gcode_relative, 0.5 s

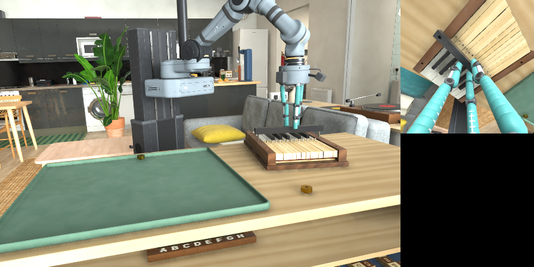R 640 40 105, 0 0 -100, 75 -66 0, 28. Base. Camera 1149 -894 303, -71 68 -21, 70 72 -4

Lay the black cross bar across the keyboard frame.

G91 G1 X1.2 Y0.7 Z-3.3 A0.0 B0.0 C0.0 S19.1
